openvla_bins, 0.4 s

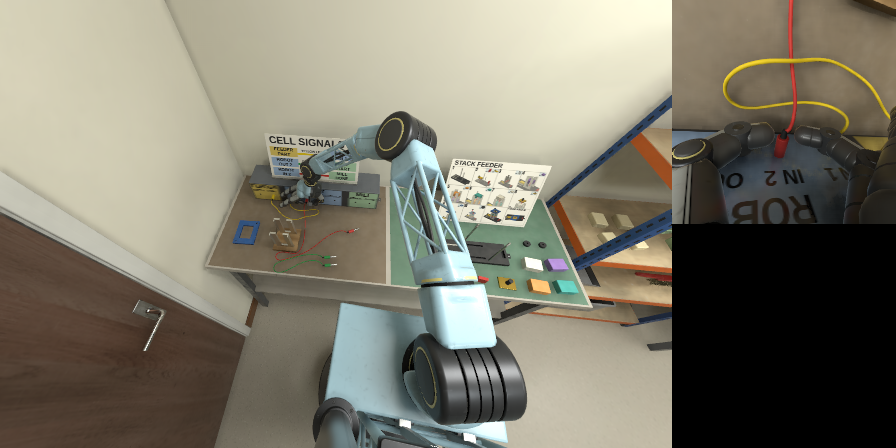R -150 -103 1222, -21 46 86, -98 -8 -20, 21, tips 0 -23 158, 30 120 161, 0 21 160, -30 119 161. Camera 1008, 0 -55 -84

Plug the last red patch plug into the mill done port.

122 127 86 132 130 129 53 128 126 127 128 128 128 128 131 128 128 129 127
